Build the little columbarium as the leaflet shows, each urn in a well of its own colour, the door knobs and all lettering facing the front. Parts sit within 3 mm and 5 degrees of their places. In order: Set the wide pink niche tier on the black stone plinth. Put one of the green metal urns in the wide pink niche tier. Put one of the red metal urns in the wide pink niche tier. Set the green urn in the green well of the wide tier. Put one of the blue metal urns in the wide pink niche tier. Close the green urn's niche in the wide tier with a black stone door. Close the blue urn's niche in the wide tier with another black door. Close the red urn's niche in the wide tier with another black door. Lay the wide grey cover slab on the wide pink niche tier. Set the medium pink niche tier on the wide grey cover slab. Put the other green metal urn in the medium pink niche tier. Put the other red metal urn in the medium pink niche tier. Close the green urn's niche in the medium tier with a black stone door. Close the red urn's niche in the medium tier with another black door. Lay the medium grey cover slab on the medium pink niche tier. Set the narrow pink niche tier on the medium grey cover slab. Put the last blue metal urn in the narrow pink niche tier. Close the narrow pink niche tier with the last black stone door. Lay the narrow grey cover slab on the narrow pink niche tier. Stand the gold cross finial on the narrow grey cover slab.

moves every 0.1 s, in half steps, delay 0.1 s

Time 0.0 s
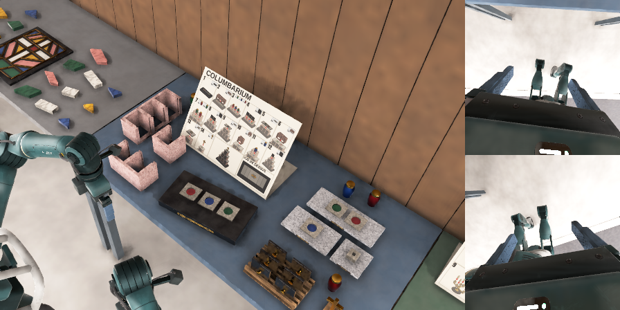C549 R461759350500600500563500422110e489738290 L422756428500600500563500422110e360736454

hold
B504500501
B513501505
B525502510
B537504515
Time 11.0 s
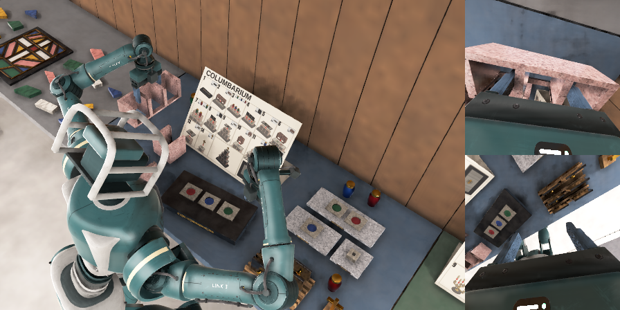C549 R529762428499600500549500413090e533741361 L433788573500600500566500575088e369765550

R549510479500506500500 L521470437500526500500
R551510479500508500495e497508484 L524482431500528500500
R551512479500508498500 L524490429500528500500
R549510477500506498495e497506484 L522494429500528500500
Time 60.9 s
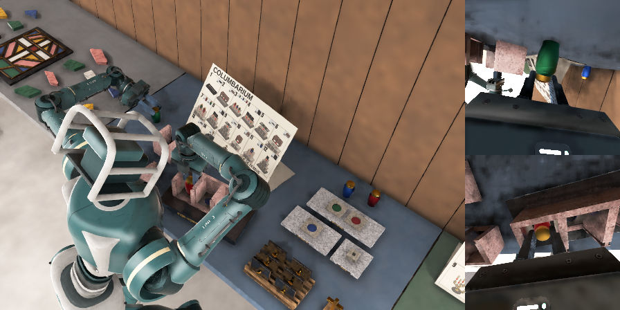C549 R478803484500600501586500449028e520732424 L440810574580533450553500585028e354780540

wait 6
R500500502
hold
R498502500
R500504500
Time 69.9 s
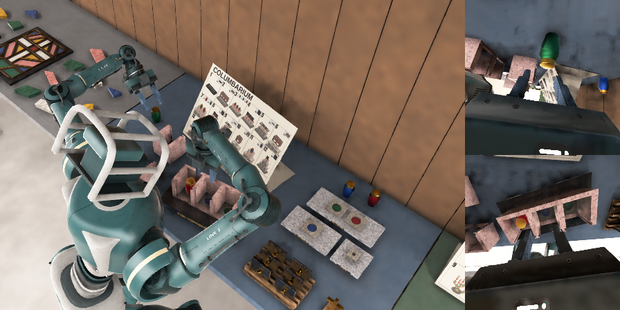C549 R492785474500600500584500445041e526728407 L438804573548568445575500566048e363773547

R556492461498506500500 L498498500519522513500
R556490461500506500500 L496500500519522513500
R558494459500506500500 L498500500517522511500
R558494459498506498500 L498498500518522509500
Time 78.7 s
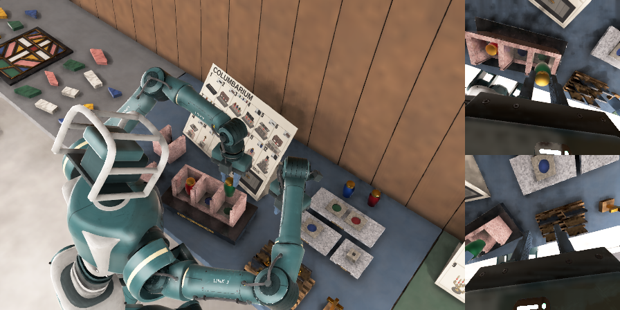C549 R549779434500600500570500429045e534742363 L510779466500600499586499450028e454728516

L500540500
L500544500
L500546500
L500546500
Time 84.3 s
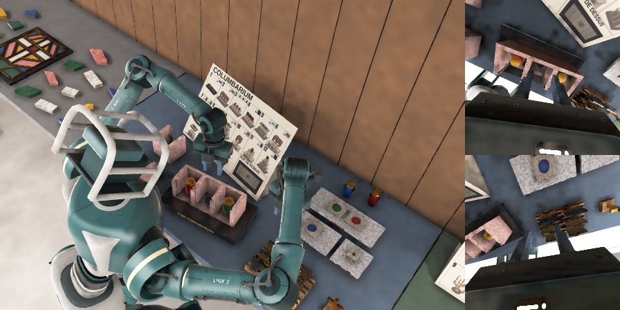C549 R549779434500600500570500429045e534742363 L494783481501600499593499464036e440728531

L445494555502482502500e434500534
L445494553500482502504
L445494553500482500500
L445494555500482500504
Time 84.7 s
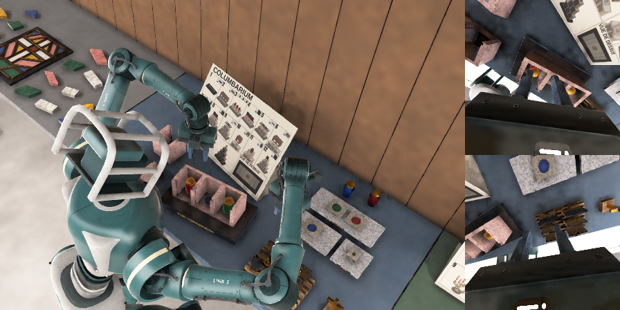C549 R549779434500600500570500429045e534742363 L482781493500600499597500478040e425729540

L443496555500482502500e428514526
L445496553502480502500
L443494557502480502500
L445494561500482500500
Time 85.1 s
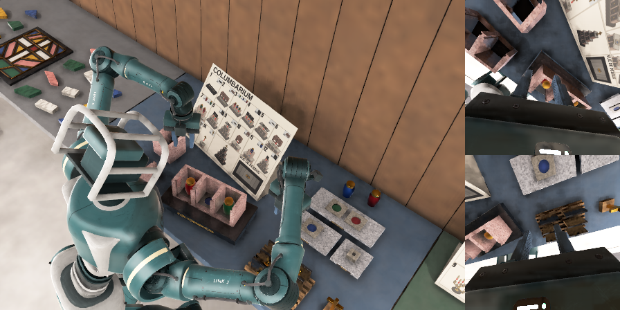C549 R549779434500600500570500429045e534742363 L470780505500600500600500492041e409733546

L448496563498480500500
L454496564496480502504e433534510
L456498564494478502500
L458498564492476500500
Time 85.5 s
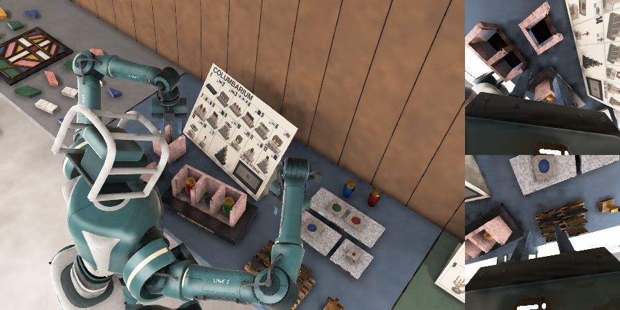C549 R549779434500600500570500429045e534742363 L459780519500600497600500507045e393741550

L462500568490474499500
L470504568488474499500
L478506567486474497500
L482506569486472495500
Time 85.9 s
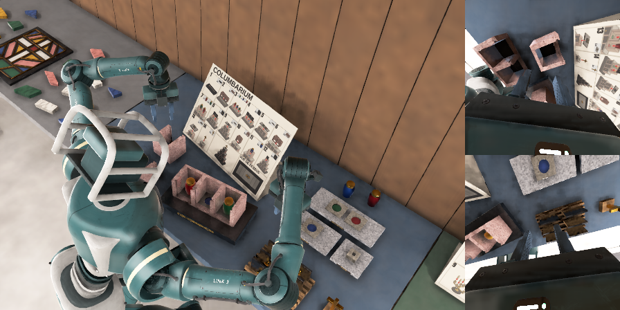C549 R549779434500600500570500429045e534742363 L451780534503599488596500527045e381751551

L486506569484472495500
L488508567484474493505
L490508568486474491500
L490506568486472491500
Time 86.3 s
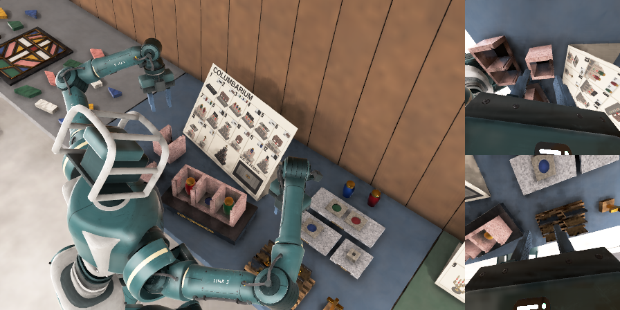C549 R549779434500600500570500429045e534742363 L448781549511597478589500546050e375759551

L490504568486474491497
L488506567487474489500
L490506568487474489500
L492506568487474489500e494502498
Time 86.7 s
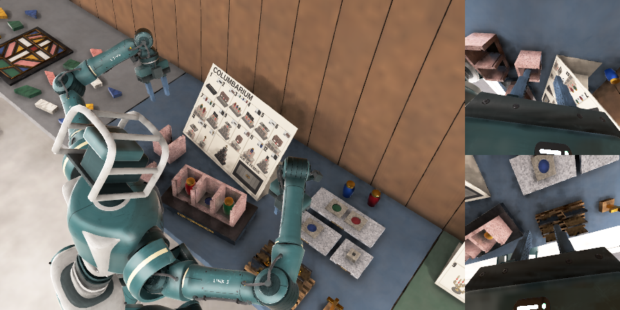C549 R549779434500600500570500429045e534742363 L446783564524593471578500563047e372763551

L492506568489474487500
L494506568489472485500
L502512564489474487500
L513516561491474485505
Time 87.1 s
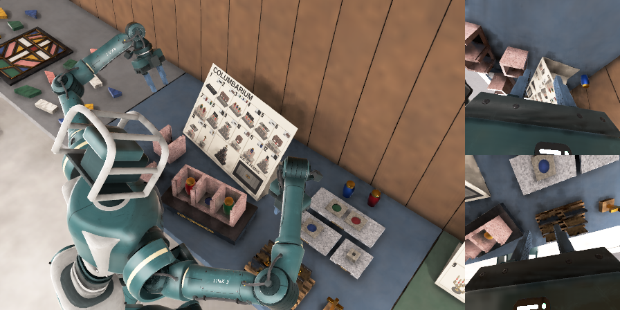C549 R549779434500600500570500429045e534742363 L444784579539586468563500577047e371764550

L525520557491474483500
L537526554491474483500
L552532547491476483497
L562536541493478484500
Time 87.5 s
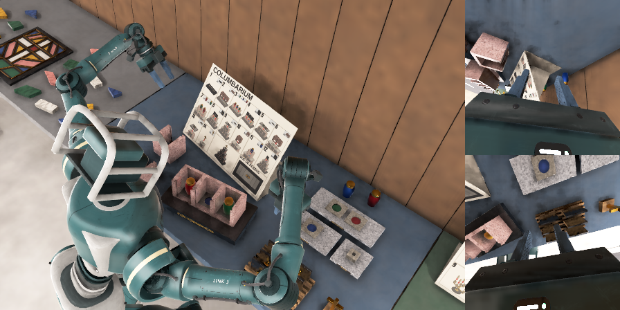C549 R549779434500600500570500429045e534742363 L451789591554579470548500588052e373764552

L566536538493480484500
L568534536495482484500e534496510
L568536534495482482500
L568536532495480482500
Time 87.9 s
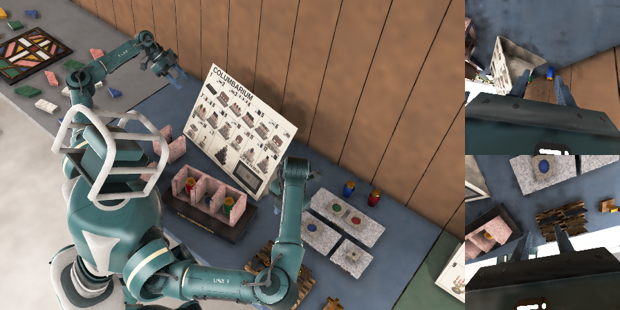C549 R549778434500600500570500429045e534742363 L465797600567570475534500594049e381764554

L566538532495480482500
L567536528497482484500
L569536522497482484500
L569532512499484486500
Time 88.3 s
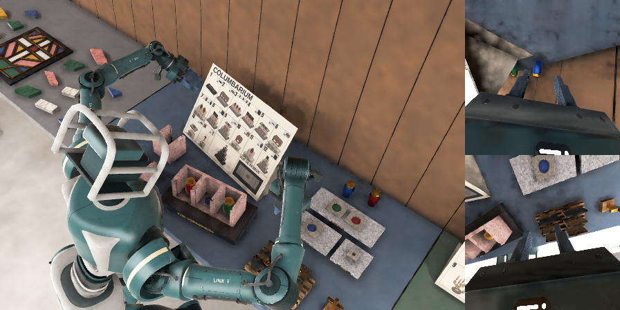C549 R549779434500600500570500429045e534742363 L479806606578560483521500598049e389767556

L572530494499486490500
L573524478500490494500e528502504
L572522468500494496500
L566520462500496498500
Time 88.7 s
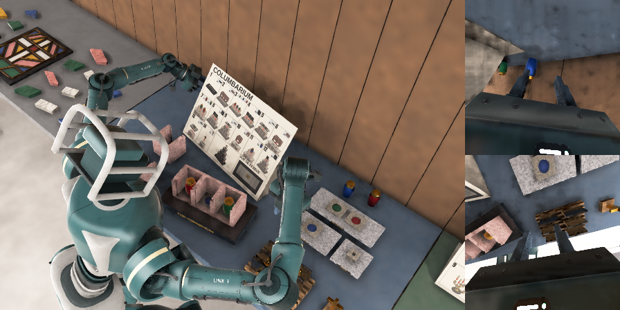C549 R549779434500600500570500429045e534742363 L495812604583554490512500599049e396769557

L562520461500496500500
L554516465500496500500
L540512472
L521508485
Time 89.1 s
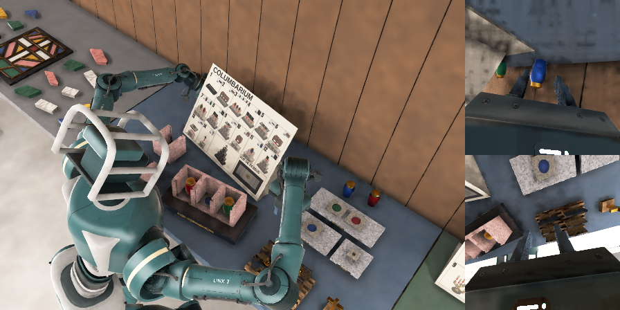C549 R549779434500600500570500429045e534742363 L508816596584554493509500600049e402770558

L508504492
L502500498
hold
hold
L502500500
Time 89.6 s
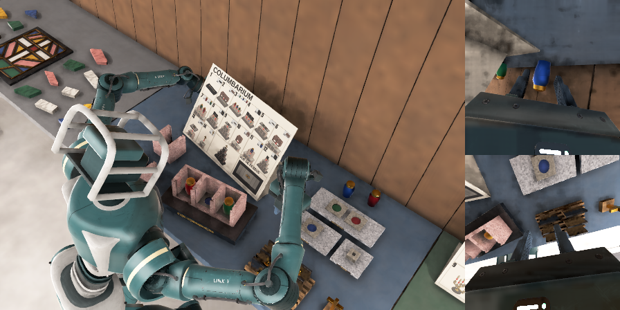C549 R549779434500600500570500429045e534742363 L510817595584554493509500600049e403770558

L506500500
L514502501500498500500
L518504499
L522506497
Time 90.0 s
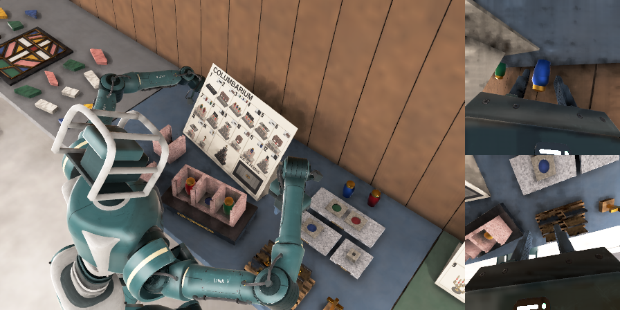C549 R549779434500600500570500429045e534742363 L512817595584554493508500600049e405770558

L522506499
L522506499
L520504499
L516502499
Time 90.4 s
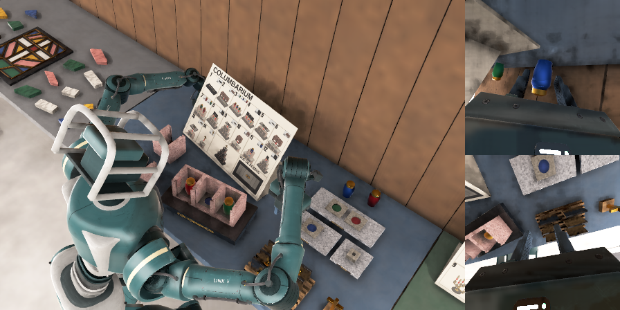C549 R549779434500600500570500429045e534742363 L516818595584554493508500600049e410771558

L510502501
hold
hold
L500500498500500500492
hold
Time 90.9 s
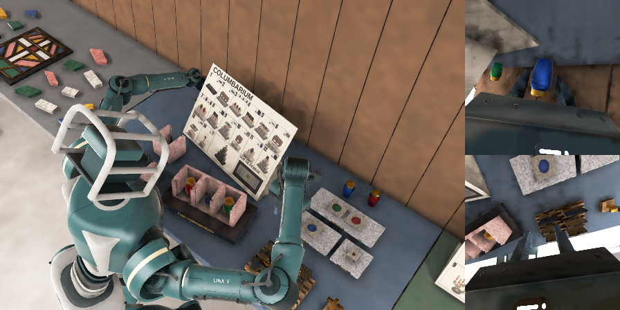C549 R549779434500600500570500429045e534742363 L518818595584554493508500600049e412771557

hold
L500500500500500500492
hold
L500500500500500500492
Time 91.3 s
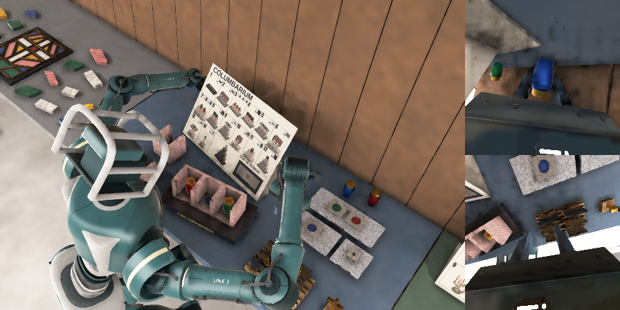C549 R549779434500600500570500429045e534742363 L518818595584554493508500600037e412771557

hold
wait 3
L494496502
L484488503
L468478504
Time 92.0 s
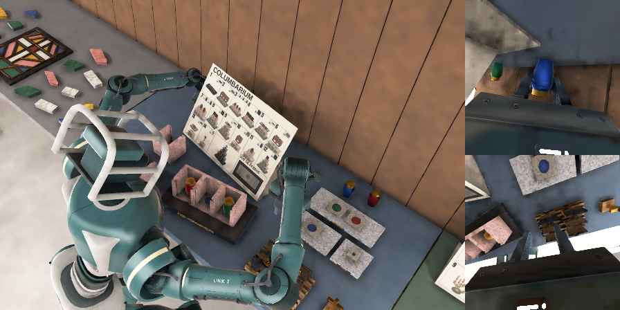C549 R549779434500600500570500429045e534742363 L517818595584554493508500600037e411771557

L453470509e458480502
L445476517500502500500
L443486525500506500500
L440492531500506500500
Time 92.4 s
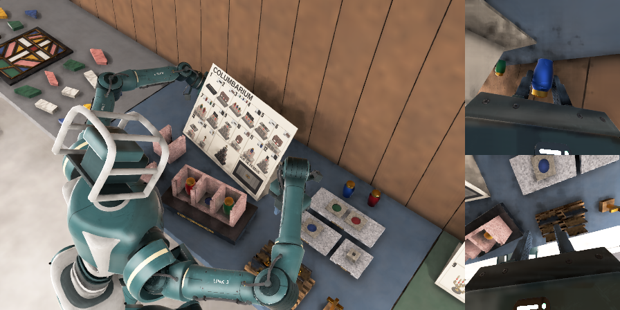C549 R549779434500600500570500429045e534743363 L507813598584554493509500600037e403768558

L440496533500506500500
L442496531500506500500
L438498527500506500500
L437496517500510498500
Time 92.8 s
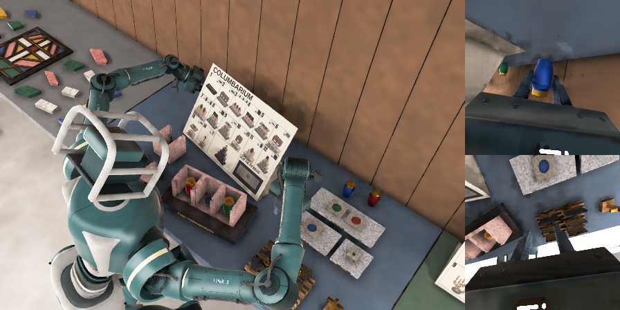C549 R549779434500600500570500429045e534743363 L494812605583554489514500599037e397770558

L436496504500512500500
L436498491500514500500
L437498479500516500500e456496492
L438498469500516500500
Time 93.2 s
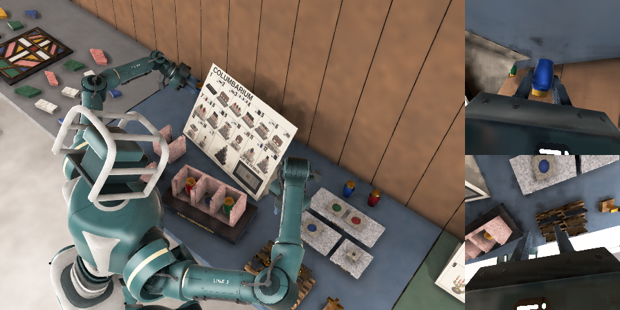C549 R549779434500600500570500429045e534743363 L480812604582554481523499597037e390771557

L440498465500518500500
L442500463500518500500
L442498463498518500500
L440496461498518500500
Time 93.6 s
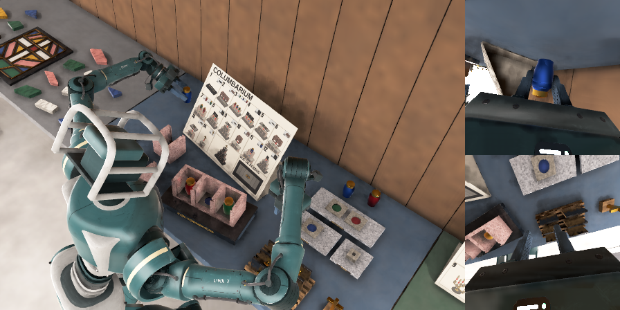C549 R549779434500600500570500429045e534742363 L466811597579554471535499594037e379771554

L440496463500518500500
L440496463500518500500
L442500465500518500500
L450512469500514500500
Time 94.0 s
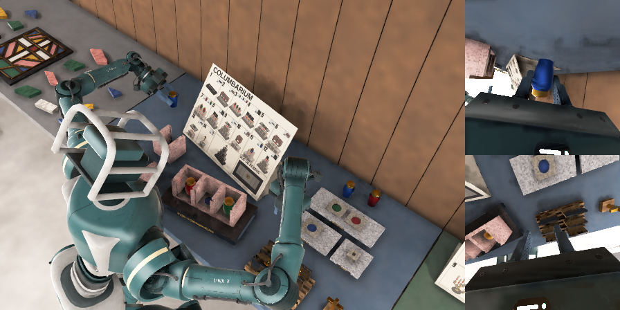C549 R549779434500600500570500429045e534742363 L453811589574554461547499588037e369773550

L461526476500510500500
L479530487500506500500
L494524496
L500512500
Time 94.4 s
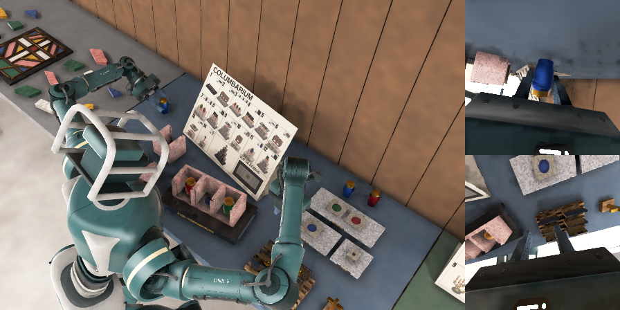C549 R549779434500600500570500429045e534742363 L446816584572554456553499585037e364774548

L500504500
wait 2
L500500500
L500504500
L500506500
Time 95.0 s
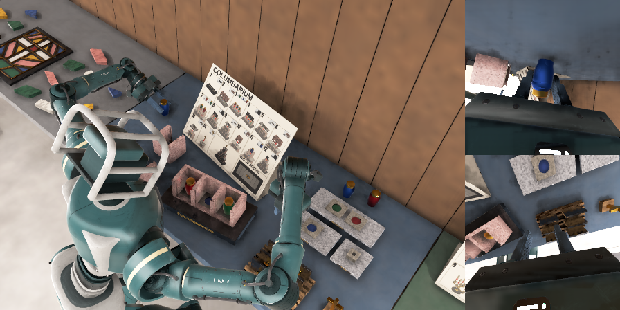C549 R549779434500600500570500429045e534742363 L446817584572554456553499585037e365774548

L500506500
L500504500
L500504500
L500506500
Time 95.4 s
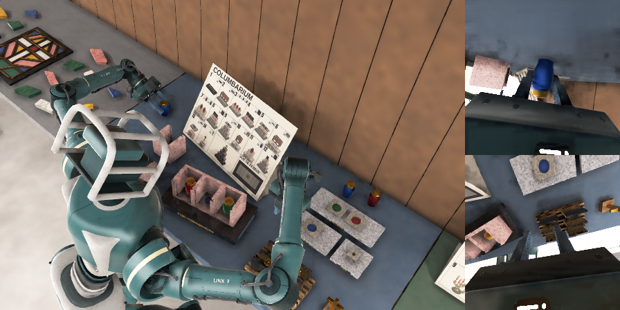C549 R549779434500600500570500429045e534742363 L446818584572554456553499585037e365774548

L500506500
L500500500
hold
hold
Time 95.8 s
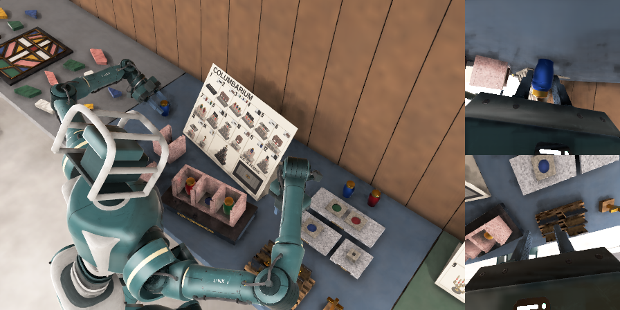C549 R549779434500600500570500429045e534742363 L446818584572554456553499585037e365774548

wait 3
L500500500500500500514
L500500500500500500513
hold
hold
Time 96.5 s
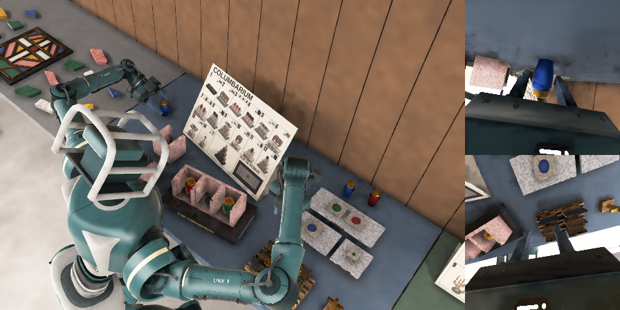C549 R549779434500600500570500429045e534742363 L446818584572554456553499585050e365774548

L500498500500502502500
L500496500502504504500
L500490500506506508500
L496480500509510515500
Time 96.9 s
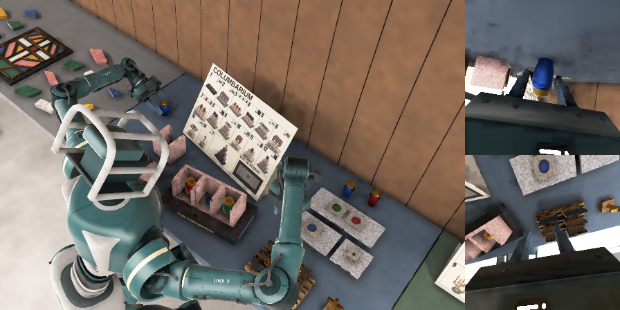C549 R549779434500600500570500429045e534742363 L446818584570556455554499584050e365774548

L496472498511516519500
L496470498513518521500
L496474500515518519500
L494480500515520519500
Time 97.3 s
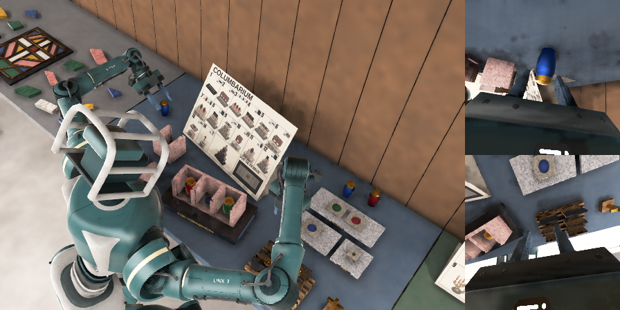C549 R549779434500600500570500429045e534742363 L446812584556569454564500577050e368772550

L496484500515522517500
L496490500515524515500
L498492500517524515500
L498494500517524513500
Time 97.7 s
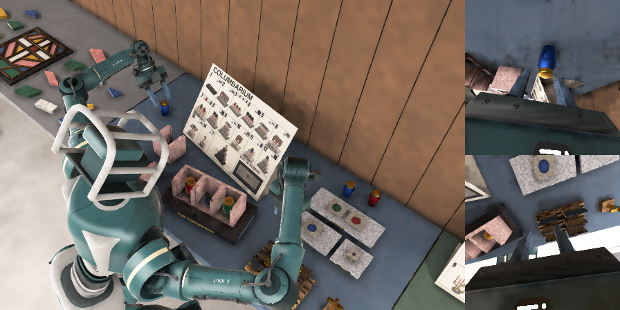C549 R549779434500600500570500429045e534742363 L444809584539580454576500565050e374770552

L498496500515524513503
L498498500515524511500
L498498500517524511500
L500498500518524509496
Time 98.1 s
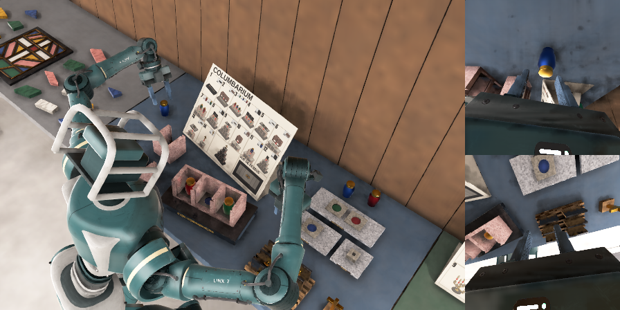C549 R549779434500600500570500429045e534742363 L444808584523588460586500550053e378768554

L500498500518526509495
L498500502518526509500
L500500502518524507500
L500498502518524505500
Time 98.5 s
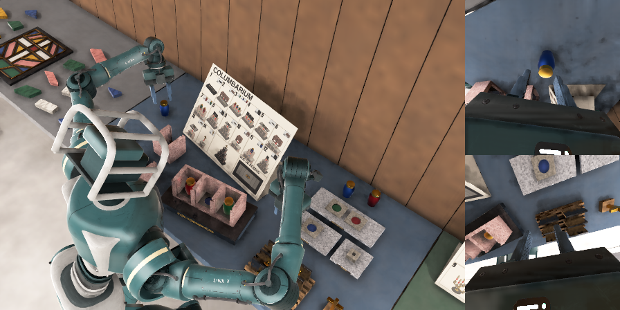C549 R549779434500600500570500429045e534742363 L444808585510595469594501533048e381767554

L500498502520524505500
L500500502520524503500
L502500504520524503500
L502498504518526503500
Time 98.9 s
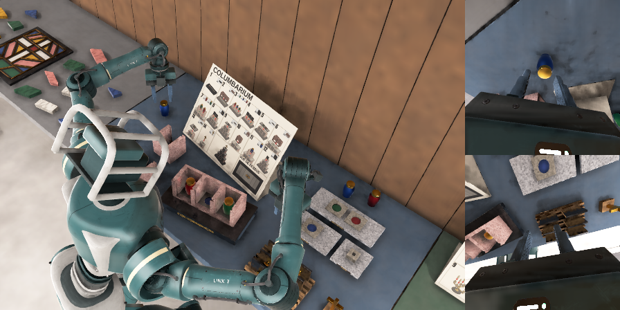C549 R549779434500600500570500429045e534742363 L444807585502598482599500515048e381766554

L504498502518526501503
L502498502518522499500
L502498502516520499500e488494495
L502500502512514501500
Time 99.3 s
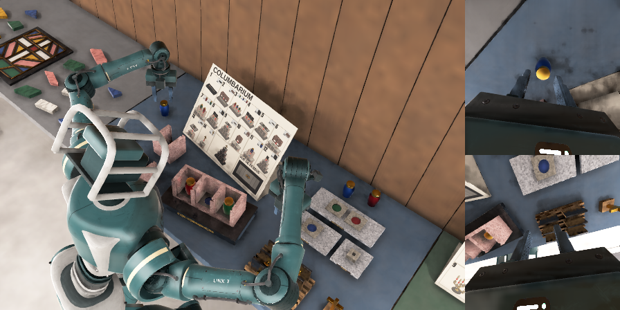C549 R549779434500600500570500429045e534742363 L445807586500600496600500497048e379766554

L502500500506508500503
L500500500502504500495
L500500500
hold
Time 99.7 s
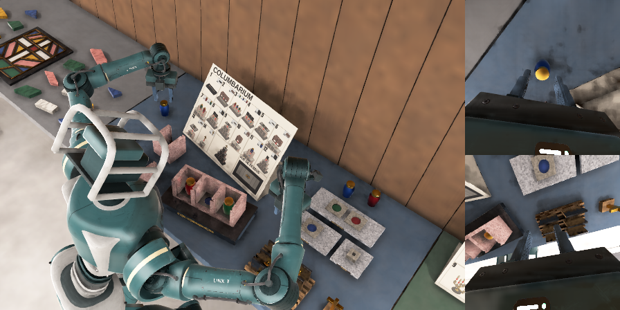C549 R549779434500600500570500429045e534742363 L445807586499600500600501491046e378765554

hold
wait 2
L500506500
L500512500500500500497
L500518502500500500507
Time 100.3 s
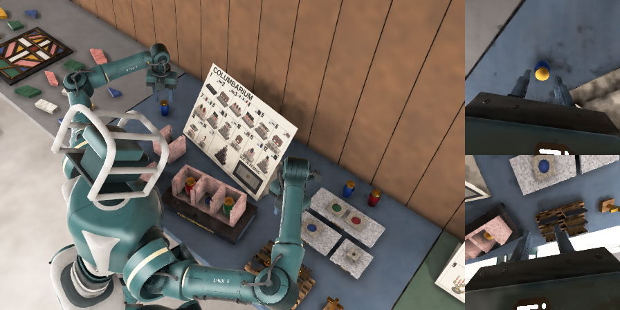C549 R549779434500600500570500429045e534742363 L445808586499600500600501491046e378765554

L500520502498500498500
L498518500
L498512500
L500506500
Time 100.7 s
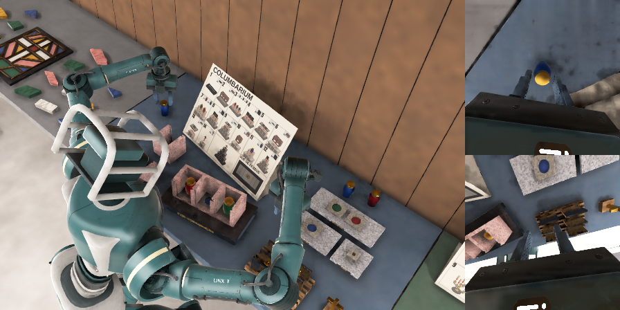C549 R549779434500600500570500429045e534742363 L445812586500600499600500491043e378766553

hold
hold
L500500500500500500492
hold
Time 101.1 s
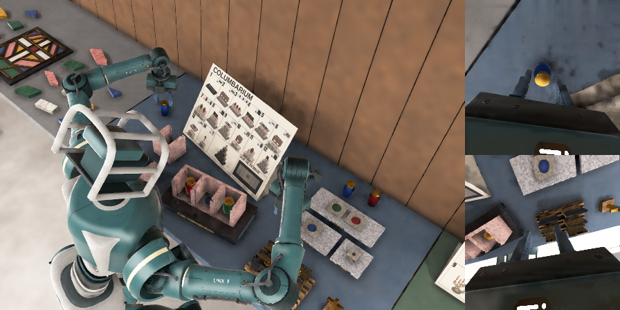C549 R549779434500600500570500429045e534742363 L445812586500600499600500491042e378767553

L500500500500500500492
hold
L500498500500500500492
hold
